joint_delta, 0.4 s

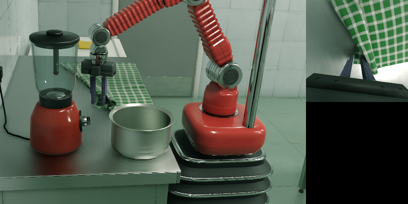R joints -10 24 97 0 60 121, 572 94 22, -1 0 -100, -93 37 1, 30. Camera 690 1697 693, -19 -90 -38, -98 18 7

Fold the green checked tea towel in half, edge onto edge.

R500504505500490500500
